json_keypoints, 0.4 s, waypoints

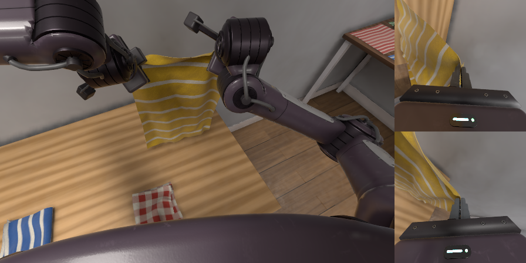R 553 -108 1266, 78 -1 -62, 55 -45 70, 2. L 553 116 1245, 79 0 -62, 55 46 70, 3. Base. Head -6 57. Camera 126 -7 1564, 54 -5 -84, -10 -100 0
{"right": {"points": [458.6, -106.6, 1341.2, 546.5, -102.8, 1258.9, 558.5, -112.6, 1274.0]}, "left": {"points": [458.3, 116.7, 1319.6, 559.0, 121.7, 1253.5, 546.3, 111.0, 1237.3]}, "base": [0.0, 0.0, 0.000], "head": [-0.099, 0.999]}

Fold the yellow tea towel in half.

{"right": {"points": [458.8, -107.1, 1363.4, 547.2, -103.7, 1281.7, 558.2, -112.8, 1295.7]}, "left": {"points": [458.2, 117.3, 1341.4, 559.5, 122.8, 1276.2, 545.5, 111.1, 1258.4]}, "base": [-0.1, 0.1, 0.000]}
